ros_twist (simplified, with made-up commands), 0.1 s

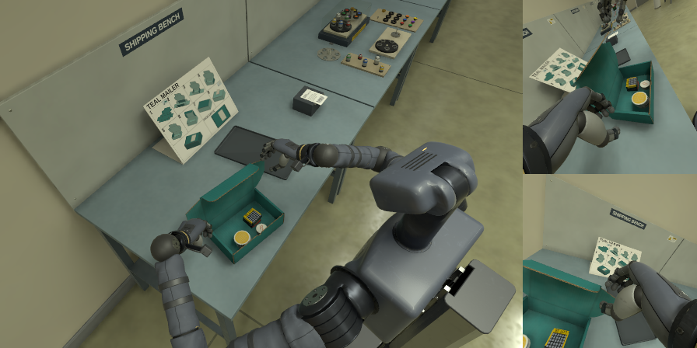R 545 -50 282, 39 31 -87, 92 -7 39, 30, tips 15 25 124, 21 69 126, 4 70 125, -13 70 122, -28 72 109. L 510 255 171, -5 -18 -98, -56 82 -12, 28, tips 15 -26 124, 21 -69 125, 4 -69 125, -13 -70 121, -27 -72 109. Base. Camera -2 478 1152, 47 -43 -77, -68 -74 -1

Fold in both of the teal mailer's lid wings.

right_twist: {linear: {x: 0.125, y: -0.094, z: -0.064}, angular: {x: 0.50, y: 1.05, z: 0.31}}
right_gripper: {position: 0.030}
right_thumb: {thumb_x: 0.000, thumb_y: 0.000, thumb_z: 0.000}
right_index: {index_x: 0.000, index_y: 0.000, index_z: 0.000}
right_middle: {middle_x: 0.000, middle_y: 0.000, middle_z: 0.000}
right_ring: {ring_x: 0.000, ring_y: 0.000, ring_z: 0.000}
right_little: {little_x: 0.000, little_y: 0.000, little_z: 0.000}
left_twist: {linear: {x: 0.018, y: 0.045, z: 0.143}, angular: {x: -0.39, y: 0.32, z: 1.07}}
left_gripper: {position: 0.030}
left_thumb: {thumb_x: 0.000, thumb_y: 0.000, thumb_z: 0.000}
left_index: {index_x: 0.000, index_y: 0.000, index_z: 0.000}
left_middle: {middle_x: 0.000, middle_y: 0.000, middle_z: 0.000}
left_ring: {ring_x: 0.000, ring_y: 0.000, ring_z: 0.000}
left_little: {little_x: 0.000, little_y: 0.000, little_z: 0.000}
cmd_vel: {linear: {x: 0.000, y: 0.000}, angular: {z: 0.00}}
